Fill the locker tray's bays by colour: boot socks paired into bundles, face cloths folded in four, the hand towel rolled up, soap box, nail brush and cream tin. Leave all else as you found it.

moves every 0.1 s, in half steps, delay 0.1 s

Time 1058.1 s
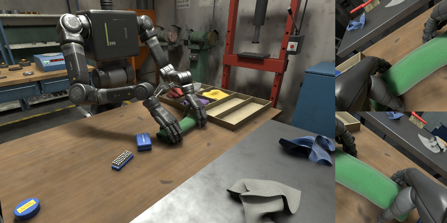C525 R507616440511599513577500437093t515492624i521601625m504601625r487602622l472600605e406578467 L533618470488599489434500575094t515508624i521398625m504399625r487398622l472401605e503580569

hold
R498496501
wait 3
Rt500504500i500496500m500495500r500496500l500498501 Lt500496500i500505500m500505500r500504500l500502501
hold
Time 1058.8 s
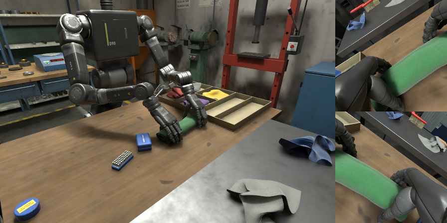C525 R507616440511599513577500437093t515492624i521601625m504601625r487602622l472600605e406578467 L533618470488599489434500575094t515507624i521399625m504399625r487399622l472401605e503580569

Rt500504500m500496500r500496500 Lt500496500r500504500
Rt500505501i500497500 Lt500495501i500503501
Rt500501500i500498500m500498500l500498501 Lt500499500i500502500m500502500r500502500l500502501
Rt500503500i500496500m500495500r500496500l500496502 Lt500497500i500505500m500505500r500505500l500504502
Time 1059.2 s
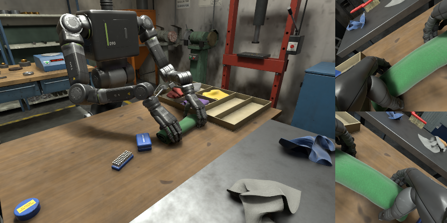C525 R507616440511599513577500437082t515498625i521595626m504596625r487597622l472597606e406578467 L533618470488599489434500575083t515502625i521404626m504404625r487403622l473403606e503580569

Ri500496500 Li500503499
Rt500503500r500496500 Lt499497499i500502499l500502501
Rr500495500l500497501 Lt500498500i500502500
Rt501512500i500494500m500496500r500493500l500495502 Lt500488501i500507501m500504500r500501500
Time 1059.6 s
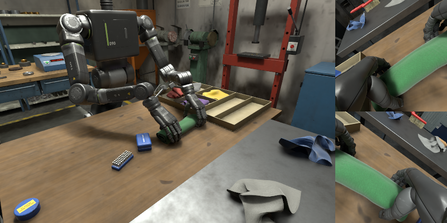C525 R507616440511599513577500437075t515501625i521591626m504592625r487593622l472593608e406578467 L533618470488599489434500575075t515499624i521409625m504408625r487408622l473407608e503580569

Rt500499500i500501500m500499500r500499500l500499500 Lt500499500i500500501m499500500
Rt500506500i500496500m500497500r500496500l500496501 Li500498500
Rt501516499i500489500m500493500r500494500l500494500 Lt500501499i500501499m500503500r500505500l500504501
Rt502530496i499482499m500490499 Lt500496500i500503500m500503500r500507500l500506501
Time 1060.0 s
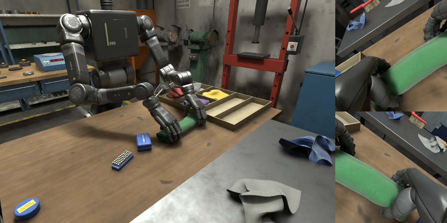C525 R507616440511599513577500437070t515505625i521590626m504590625r487589622l473588609e406578467 L533618470488599489434500575071t515495625i521410626m504409625r487408622l473407608e503580569

Rt502527496i499484499m500489499r500494500l500497499 Lt501482499i500510500m500506500r500507500l500506501
Ri500487498m500488499r500491500l500493499 Lt500499500i500501500m500502500r500501500l499500500
Rt500504499i500493499m500492500r500493500l500494500 Lt500498500i500504500m500505500r500504500l500503500
Rt499492501i500501500m500499500r500498500l500498500 Lt500498500i500503500m500502500r500506500l500506500
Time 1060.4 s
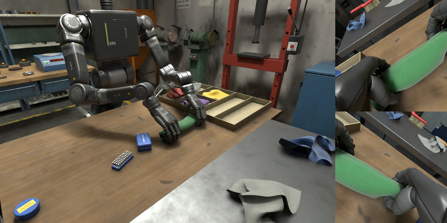C525 R507616440511599513577500437024t517533622i521570625m504575624r487578622l473580609e406578467 L533618470488599489434500575057t515487625i521416625m504414625r487415622l472412609e503580569

Rt498483502i500509501m500506501r500504500l500504500 Lt500484499i500509500m500504500
Rt498481502i500511501m500508501r500505500l500505500 Lt501477496i499512499m500504499
Rt499485502i500509501l500504500 Lt501483497m500506500r500504500l500503500
Rt500493500i500504500 Lt500492498i500507499m500506499r500506500l500506500
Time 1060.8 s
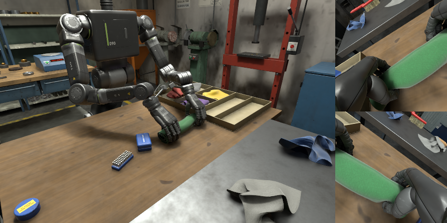C525 R507616440511599513577500437048t515516624i521579625m504580625r487581622l473582609e406578467 L533618470488599489434500575035t516472623i521425625m504419625r487421622l473419609e503580569

Rt500498500 Lt500500501m500505500r500508500l500507500
Lt499503501i500502500l500506500
Rt500505500i500495500m500495500r500496500l500495500 Lt500503501i500501500r500503500
Rt501512499m500497499r500495500l500494500 Lt500505501i500499501m500500501r500499500l500499500
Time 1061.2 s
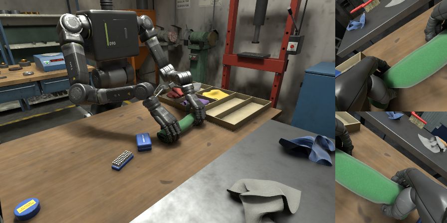C525 R507616440511599513577500437054t515512624i521581625m504581625r487581622l473584609e406578467 L533618470488599489434500575030t516471623i521428625m504424624r487428622l473426609e503580569

Rt502524496i500489499m500494499r500495500 Lt500509501i500497501m500499501r500496500l500495500
Rt502529493i500485497m500492498r500495500l500495500 Lt499509501i500497501r500495500l500494500
Rt501518496i500489498r500494500l500495500 Lt499508501i500497500
Rt500504500m500494500r500493500l500493500 Lt500503500
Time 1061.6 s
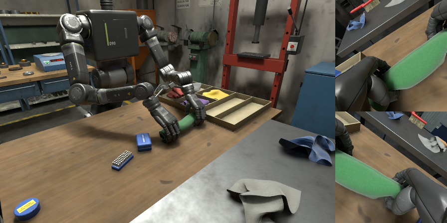C525 R507616440511599513577500437025t516533621i521571624m504575624r487576622l473577609e406578467 L533618470488599489434500575040t515480624i521425626m504424625r487425622l473422609e503580569

Rt499497502i500498501r500493500l500494500 Lt500501500i500500499m500499500
Rt499496502r500494500l500495500
Rt499497501i500499500r500497500 Lt500498500i500502500m500502500r500506500l499506500
Rt499495501i500501500m500500501r500501500l500501500 Lt501487498i500506499m500503499l499507500
